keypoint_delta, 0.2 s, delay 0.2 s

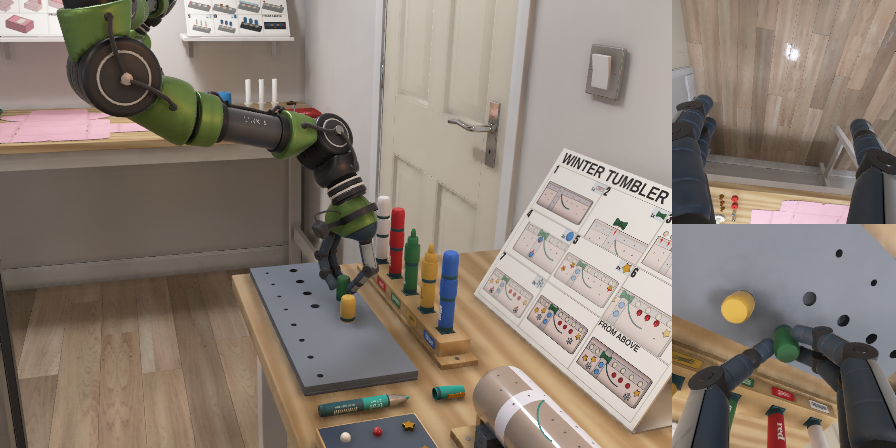R 24 476 1069, -7 100 5, -79 -9 60, 14, tips 0 -16 144, 12 15 146, -12 15 146. L -518 281 1857, 0 100 0, -93 0 -36, 126, tips 0 75 145, 12 -74 147, -12 -74 147. Base. Camera 519, 1 33 94, 100 -2 0

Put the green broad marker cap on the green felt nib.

R500490500489500508511502491t500510496i500491497m500491497 L500500500 B500500500
